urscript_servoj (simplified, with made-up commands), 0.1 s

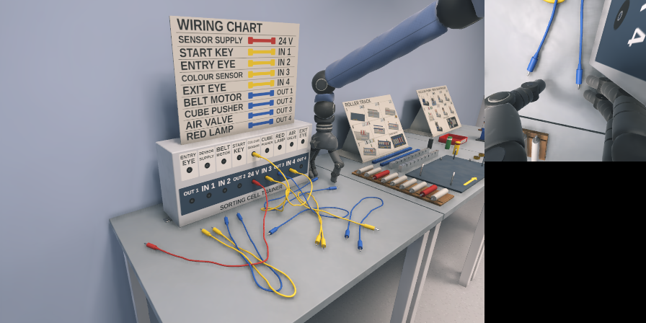R joints 75 62 -108 69 -63 7 111, 690 -702 29, -9 5 -99, 98 -20 -10, 72, tips 0 -48 176, 15 46 178, -15 47 178. Torso joints 845. Base. Camera 294 329 493, 58 -74 -36, -79 -61 -1
servoj([1.3072, 1.0806, -1.8815, 1.2120, -1.0996, 0.1263, 1.9324])
rq_move(134)
set_thumb([0.000, -0.048, 0.176])
set_index([0.015, 0.046, 0.178])
set_middle([-0.015, 0.047, 0.178])
set_torso([0.845])
set_base([0.000, 0.000, 0.0000])

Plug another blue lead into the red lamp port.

servoj([1.3007, 1.0930, -1.8780, 1.2343, -1.0912, 0.1148, 1.9409])
set_thumb([0.000, -0.048, 0.177])
set_index([0.015, 0.047, 0.178])
set_middle([-0.015, 0.046, 0.178])
set_base([0.000, 0.000, -0.0004])
